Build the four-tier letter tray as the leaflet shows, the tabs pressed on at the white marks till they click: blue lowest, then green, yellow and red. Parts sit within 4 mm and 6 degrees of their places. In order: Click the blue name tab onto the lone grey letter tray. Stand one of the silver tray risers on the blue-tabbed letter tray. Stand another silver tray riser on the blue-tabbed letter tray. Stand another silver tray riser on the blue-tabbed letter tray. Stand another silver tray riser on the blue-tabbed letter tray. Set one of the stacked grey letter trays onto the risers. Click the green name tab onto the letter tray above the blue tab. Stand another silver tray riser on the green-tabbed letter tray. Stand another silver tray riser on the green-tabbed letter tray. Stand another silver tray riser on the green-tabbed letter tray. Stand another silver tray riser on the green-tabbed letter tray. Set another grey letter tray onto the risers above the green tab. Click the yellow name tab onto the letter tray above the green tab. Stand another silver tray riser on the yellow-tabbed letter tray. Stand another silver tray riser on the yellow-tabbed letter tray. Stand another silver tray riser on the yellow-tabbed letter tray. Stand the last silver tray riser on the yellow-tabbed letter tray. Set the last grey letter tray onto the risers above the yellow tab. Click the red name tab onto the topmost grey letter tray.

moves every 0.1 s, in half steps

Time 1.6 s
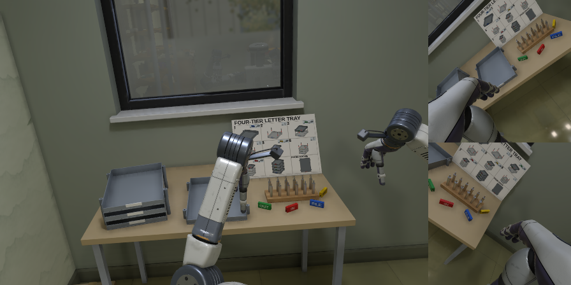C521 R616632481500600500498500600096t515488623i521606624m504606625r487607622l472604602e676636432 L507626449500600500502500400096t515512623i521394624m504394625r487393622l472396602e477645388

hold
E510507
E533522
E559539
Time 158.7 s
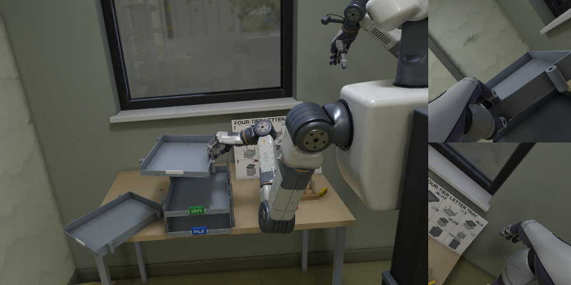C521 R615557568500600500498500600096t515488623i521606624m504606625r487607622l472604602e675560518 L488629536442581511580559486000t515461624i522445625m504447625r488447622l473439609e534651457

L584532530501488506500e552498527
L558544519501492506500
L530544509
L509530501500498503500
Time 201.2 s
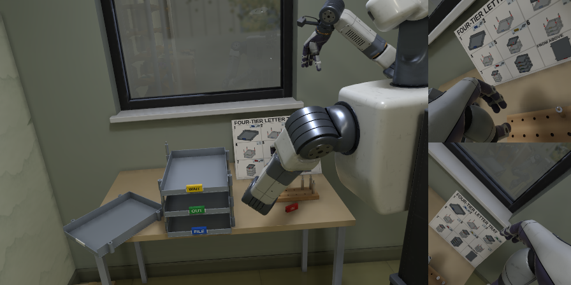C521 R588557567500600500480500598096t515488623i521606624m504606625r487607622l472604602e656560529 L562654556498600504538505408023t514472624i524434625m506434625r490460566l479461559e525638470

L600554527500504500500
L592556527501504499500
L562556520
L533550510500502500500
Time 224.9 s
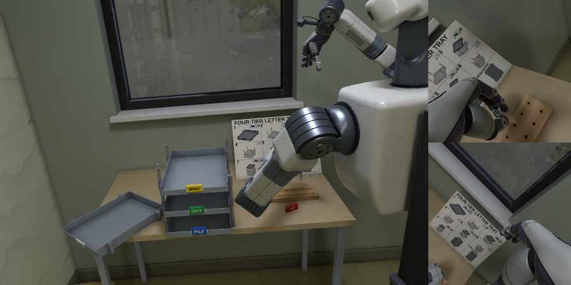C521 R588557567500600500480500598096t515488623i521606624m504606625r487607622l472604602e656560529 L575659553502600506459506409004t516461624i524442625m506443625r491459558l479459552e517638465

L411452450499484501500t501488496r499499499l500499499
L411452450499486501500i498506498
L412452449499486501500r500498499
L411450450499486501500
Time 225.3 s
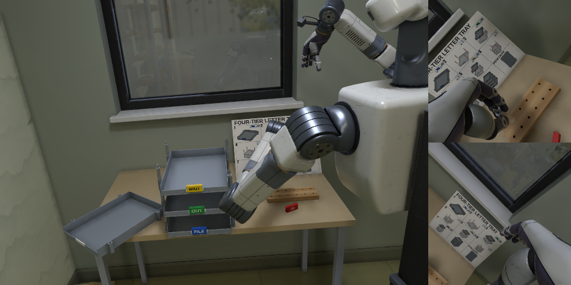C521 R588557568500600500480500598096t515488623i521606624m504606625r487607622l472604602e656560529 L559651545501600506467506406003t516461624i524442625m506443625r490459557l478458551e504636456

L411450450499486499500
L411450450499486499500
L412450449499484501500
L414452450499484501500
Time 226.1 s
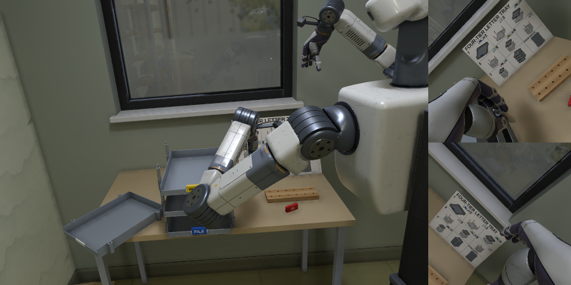C521 R588557567500600500480500598096t515488623i521606624m504606625r487607622l472604602e656560529 L522629523499600506488506401003t516461624i524442625m506443625r490457556l478458551e482623434

L412452449500486500500
L412458449499484501500
L427478457499488501500e482472436
L451506473499492501500
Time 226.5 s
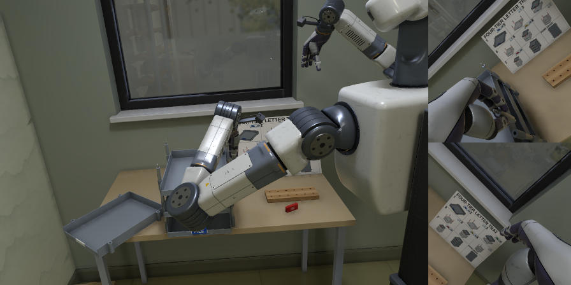C521 R588557567500600500480500598096t515488623i521606624m504606625r487607622l472604602e656560529 L506622514498600506498506400003t516461624i524442625m506443625r490457556l478458551e475614420

L473520487
L490514496500498500500
L497504500t499489496
hold
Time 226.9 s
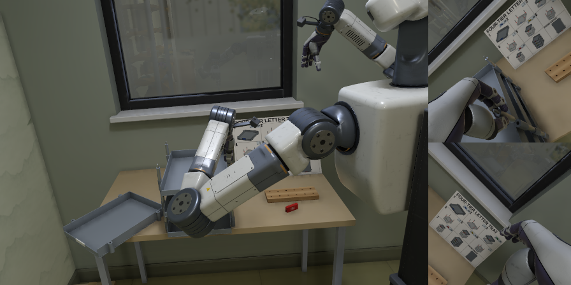C521 R588557568500600500480500598096t515488623i521606624m504606625r487607622l472604602e656560529 L501624511499600506500506400003t516461624i524442625m506443625r490457556l478458551e476615416

hold
hold
hold
L503502500
hold
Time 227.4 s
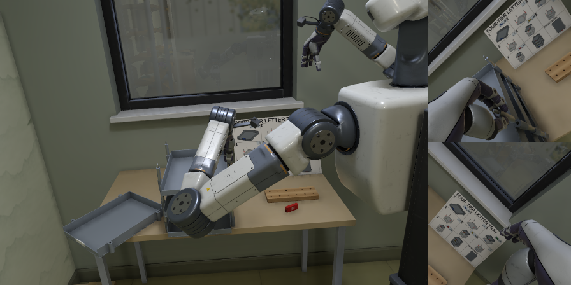C521 R588557567500600500480500598096t515488623i521606624m504606625r487607622l472604602e656560529 L501624511498600506500506400003t515461624i524442625m506443625r490457556l478458551e476615416

hold
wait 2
L499500496501500499500
L496502493504498499500
hold
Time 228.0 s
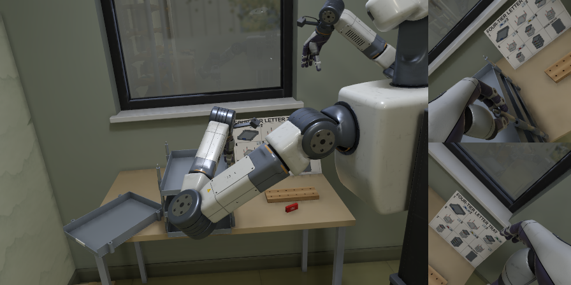C521 R588557568500600500480500598096t515488623i521606624m504606625r487607622l472604602e656560529 L501624511499600506500506400003t515461624i524442625m506443625r490457556l478458551e476616414

hold
L500502500
L501508501
L501512501
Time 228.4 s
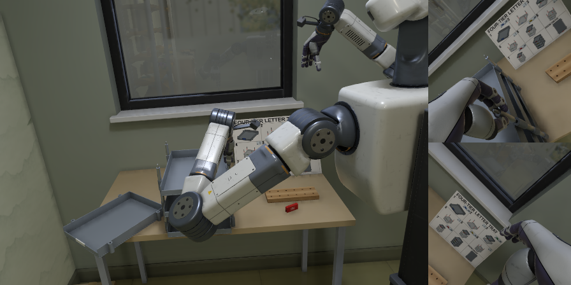C521 R588557567500600500480500598096t515488623i521606624m504606625r487607622l472604602e656560529 L501625511499600508501508400003t515461624i524442625m506443625r490457556l478458551e477617414

L500508500
L499504499
L500502500
L500504500
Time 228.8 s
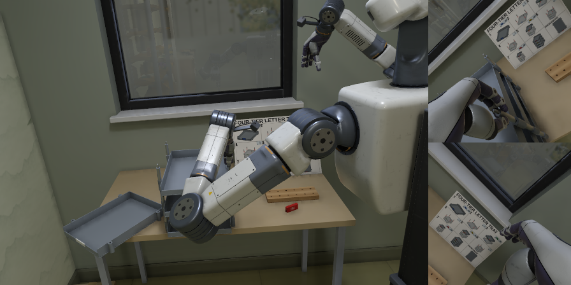C521 R588557567500600500480500598096t515488623i521606624m504606625r487607622l472604602e656560529 L501626511499600508501508400003t515461624i524442625m506443625r490457556l478458551e477617413

L500508500
L500512500
L500512500
L500512500
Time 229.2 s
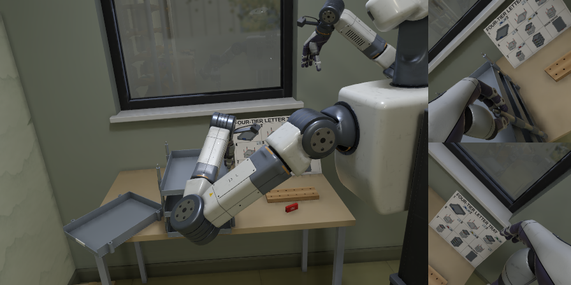C521 R588557567500600500480500598096t515488623i521606624m504606625r487607622l472604602e656560529 L501628511499600507501507400003t515461624i524442625m506443625r490457556l478458551e478618412

L500510500
hold
hold
L500500500
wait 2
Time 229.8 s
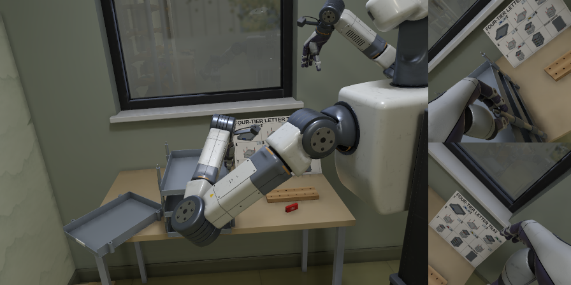C521 R588557567500600500480500598096t515488623i521606624m504606625r487607622l472604602e656560529 L501629511499600508501508400003t515461624i524442625m506443625r490457556l478458551e478618412

hold
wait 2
L500500500500502500500t500495498i499503499m500503498
Lt501500500i500501500m500501500
Lt500502500i500498500m500498500
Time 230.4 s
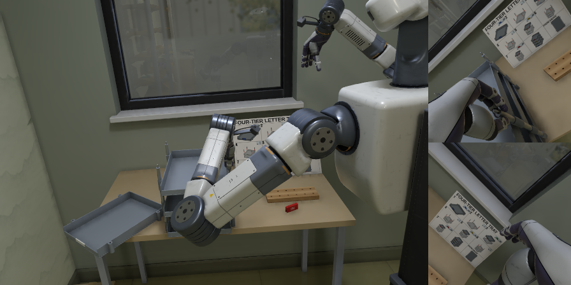C521 R588557567500600500480500598096t515488623i521606624m504606625r487607622l472604602e656560529 L501629511499600508500508400005t516463624i524441625m506443625r490457556l478458551e478618412

Lt500504500i500496500m500495500
Lt499509500i500491500m500491500r500501502l500501501
L500496500t499509500i500491500m500492500r500503503l500501504
L499474499500498500500t500506500i500497500m500496500r500502506l500501503
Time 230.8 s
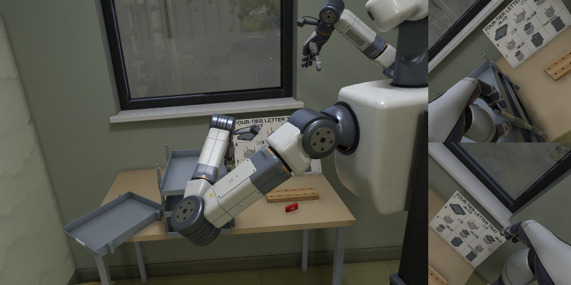C521 R588557567500600500480500598096t515488623i521606624m504606625r487607622l472604602e656560529 L501629511499600507500507400021t515470624i524433625m506435625r490459558l478459553e478618412

L493448496500496500500t500502500r500501504l501501505
L472432480501488499500r500500503
L448436465501478499500r500500502l501501504
L424470455503470500500r500500502
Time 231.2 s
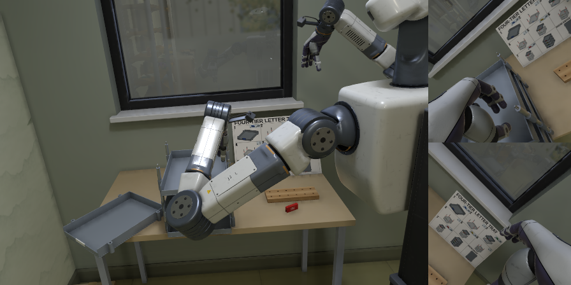C521 R588557568500600500480500598096t515488623i521606624m504606625r487607622l472604602e656560529 L494617506499600508511509401023t515472624i524434625m506434625r490460563l479461558e475614412

L407504452503466500500r500500502
L397530456501464501500r500500502l500500501
L395538463501466501500r500500502
L393540472501468501500
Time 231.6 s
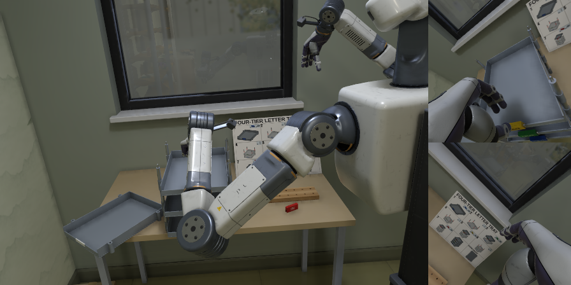C521 R588557567500600500480500598096t515488623i521606624m504606625r487607622l472604602e656560529 L476621498497599510531510406023t515472624i524434625m506434625r490460565l479461559e482621402

L391538476501472501500
L393536480501472501500
L391536484501472501500
L390534489500474503500
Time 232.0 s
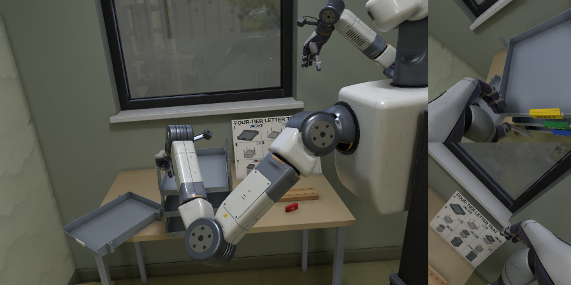C521 R588557567500600500480500598096t515488623i521606624m504606625r487607622l472604602e656560529 L452629493495599510551511415023t515472624i524434625m506434625r490460566l479461560e486624399

L388532493500476503500
L390534494501476501500
L390538497501476501500
L391542498500478503500
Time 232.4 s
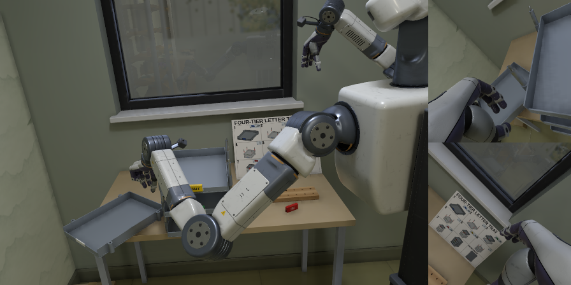C521 R588557567500600500480500598096t515488623i521606624m504606625r487607622l472604602e656560529 L430636492493599509564511424023t515472624i524434625m506434625r490460566l479461560e484624402

L391544501501480504500
L395550503501480504500
L400556504501480501500
L407566506501482501500
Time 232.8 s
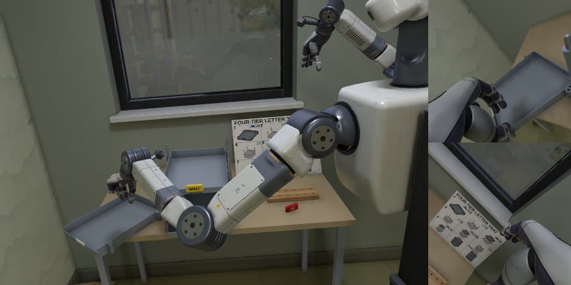C521 R588557567500600500480500598096t515488623i521606624m504606625r487607622l472604602e656560529 L409646492492599509574512434023t515472624i524434625m506434625r490460566l479461560e481622408

L411574507501484504500
L428588507501488504500
L448590507500492503500
L470568504
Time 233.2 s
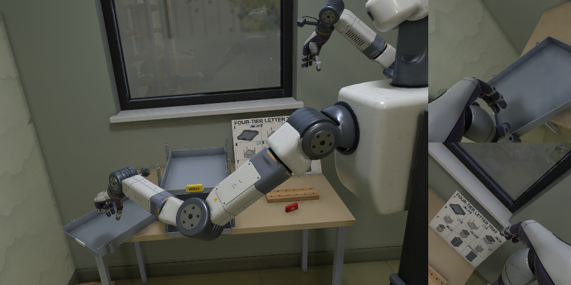C521 R588557567500600500480500598096t515488623i521606624m504606625r487607622l472604602e656560529 L396663493490599508579513440023t515472624i524434625m506434625r490460566l479461560e480622418

L489534503500498503500
L499512501
hold
hold
hold
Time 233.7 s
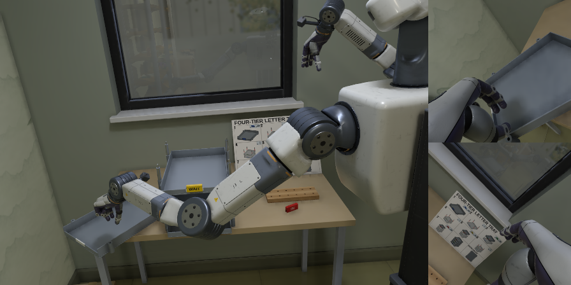C521 R588557567500600500480500598096t515488623i521606624m504606625r487607622l472604602e656560529 L395666493489599508579514440023t515472624i524434625m506434625r490460566l479461560e480623420

hold
R500510500e500510500 L500510500e499508499
R500526500e500528500 L500526500e499526499
R500544500e500544500 L500544500e500542500
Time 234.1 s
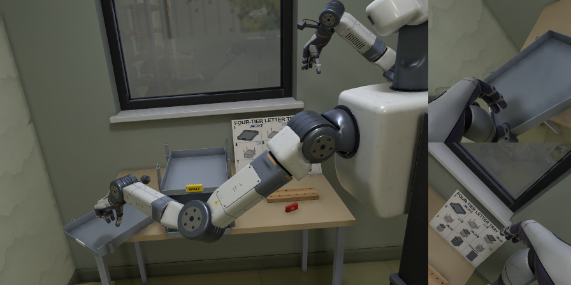C521 R589560567500600500480500598096t515488623i521606624m504606625r487607622l472604602e656563529 L395669493489599508579514440023t515472624i524434625m506434625r490460566l479461560e480625420

R499550501e501548501 L499550501e501546501
R499548501e501546501 L499548501e501544501
R500538500e500538500 L500538500e499542499
R501520499e499524499 L500520500e499528499
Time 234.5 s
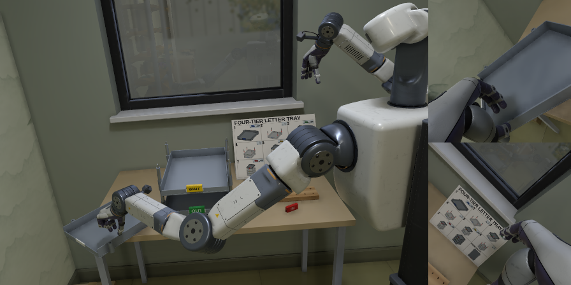C521 R588569568500600500480500598096t515488623i521606624m504606625r487607622l472604602e656572529 L395678493489599508579514440023t515472624i524434625m506434625r490460566l479461560e480634420

hold
hold
hold
hold
hold
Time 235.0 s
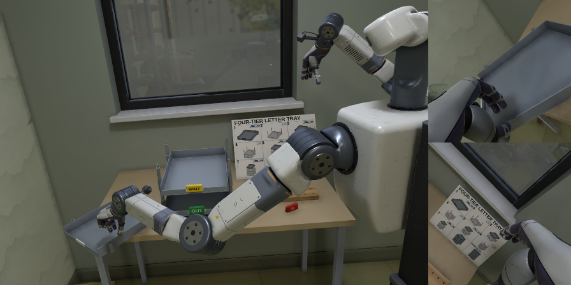C521 R588569567500600500480500598096t515488623i521606624m504606625r487607622l472604602e656573529 L395678493489599508579514440023t515472624i524434625m506434625r490460566l479461560e480635420

Lt500501500i500499500
Lt500507501i500491502m501495501r500500503
Lt500520502i499479503m500483503r499501519l501502510
Lt500532500i498467500m499470502r498480547l500495533
Lt501528499i497471497m498468499r496446551l496466547
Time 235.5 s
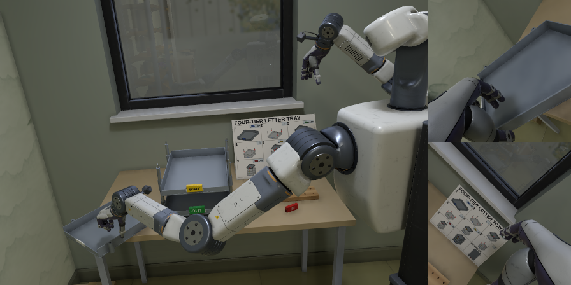C521 R588569567500600500480500598096t515488623i521606624m504606625r487607622l472604602e656573529 L395678493489599509579514440050t515485626i523418628m506423628r490462579l480463566e480635420

Lt500521497i498482496r499442533l491438532
Lm499488498r500459508l493442508
Lr501483499l497468493
Lr500489498l500489495
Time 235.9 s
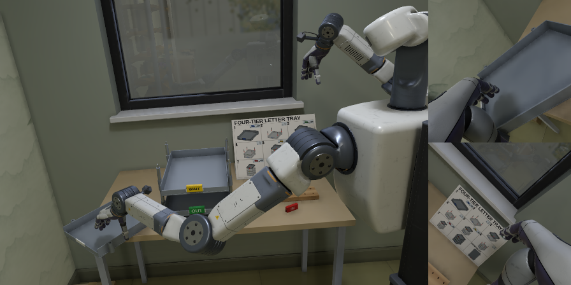C521 R588569567500600500480500598096t515488623i521606624m504606625r487607622l472604602e656573529 L395678493489599509579514440096t515511623i521394624m504394626r488400623l472400605e480635420

L497506497t500487501i500509501m500509499r499507499l501510504
L493522490500502500500t500484501i500512501m500512499l500510505
L490538487500504500500t500486501i500514501m500512500r500511500l500507503
L493546490500504500500t500489500i500512500m500513501r500511500l500510502
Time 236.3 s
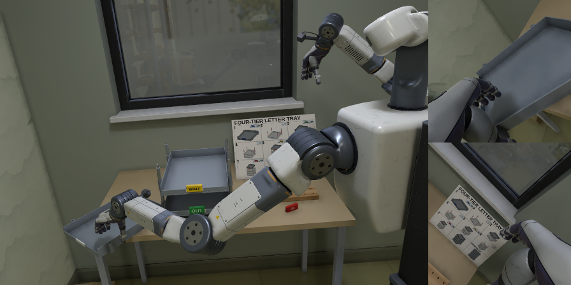C521 R588569567500600500480500598096t515488623i521606624m504606625r487607622l472604602e656573529 L393682492489599509578514439076t515497624i521407625m504405625r487407622l472408608e480635420

L497538497t500487500i500512500m500512500r500512500l500515501
L500522500t500488500i500511500m500512500r500511500l500515501
Lt500489500i500512500m500512500r500512500l500512500
Lt500491500i500512500m500512500r500512500l500511500
